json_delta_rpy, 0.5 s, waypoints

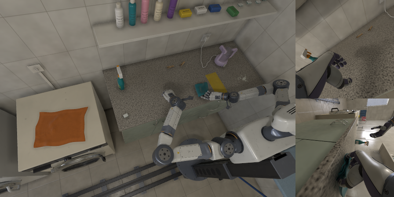R 491 -82 15, 77 5 -64, -3 100 3, 48, tips 13 12 124, 20 105 124, 6 44 74, -10 40 66, -21 39 59. L 500 313 162, 8 -11 -99, -100 0 -9, 47, tips 15 -15 125, 21 -78 125, 4 -78 125, -13 -78 122, -28 -80 109. Base. Camera 123 729 1196, 37 -23 -90, -34 -94 10

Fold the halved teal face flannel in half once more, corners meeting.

{"right": {"position": {"x": -2.4, "y": 0.9, "z": 7.3}, "rotation": {"roll": -7.5, "pitch": -0.2, "yaw": -2.7}, "grip": 0.49, "thumb": {"thumb_x": 1.2, "thumb_y": 0.9, "thumb_z": 0.1}, "index": {"index_x": 0.6, "index_y": -0.8, "index_z": 0.6}, "middle": {"middle_x": 0.0, "middle_y": 0.0, "middle_z": 0.1}, "ring": {"ring_x": -0.1, "ring_y": 0.0, "ring_z": 0.0}, "little": {"little_x": 0.6, "little_y": -0.2, "little_z": -0.3}}, "left": {"position": {"x": 0.6, "y": 0.2, "z": -0.4}, "grip": 0.50, "thumb": {"thumb_x": 0.0, "thumb_y": -0.1, "thumb_z": 0.0}, "index": {"index_x": 0.0, "index_y": 0.2, "index_z": 0.0}, "middle": {"middle_x": 0.0, "middle_y": -0.2, "middle_z": 0.0}, "ring": {"ring_x": 0.0, "ring_y": -0.1, "ring_z": 0.0}, "little": {"little_x": -0.2, "little_y": -0.2, "little_z": 0.2}}}
